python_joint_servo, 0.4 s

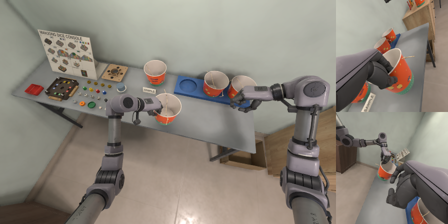R joints 33 39 100 94 -102 -29, 501 -300 1105, -14 31 -94, 42 88 23, 5, tips 16 32 108, 22 61 110, 5 43 74, -11 40 66, -27 37 59. L joints 26 1 89 -141 90 126, 541 59 981, 6 -12 -99, -46 88 -13, 0, tips 15 -36 124, 21 -51 126, 5 -51 124, -11 -47 122, -29 -51 109. Torso joints 501. Base. Head 0 62. Camera 224 0 1596, 47 0 -88, 0 -100 0
right.servo_j([0.574, 0.672, 1.742, 1.633, -1.782, -0.505])
right.gripper.move(0.005)
right.move_thumb(0.016, 0.032, 0.108)
right.move_index(0.022, 0.061, 0.110)
right.move_middle(0.005, 0.043, 0.074)
right.move_ring(-0.011, 0.040, 0.066)
right.move_little(-0.027, 0.037, 0.059)
left.servo_j([0.446, 0.017, 1.546, -2.456, 1.564, 2.205])
left.gripper.move(0.000)
left.move_thumb(0.015, -0.036, 0.124)
left.move_index(0.021, -0.051, 0.126)
left.move_middle(0.005, -0.051, 0.124)
left.move_ring(-0.011, -0.047, 0.122)
left.move_little(-0.029, -0.051, 0.109)
torso.move(0.501)
base.move(0.000, 0.000, 0.000)
head.move(0.001, 1.083)

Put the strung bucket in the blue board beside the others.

right.move_middle(0.005, 0.044, 0.074)
right.move_ring(-0.012, 0.040, 0.066)
left.servo_j([0.480, 0.017, 1.577, -2.453, 1.617, 2.247])
left.move_thumb(0.015, -0.041, 0.122)
left.move_index(0.021, -0.047, 0.124)
left.move_little(-0.030, -0.050, 0.109)
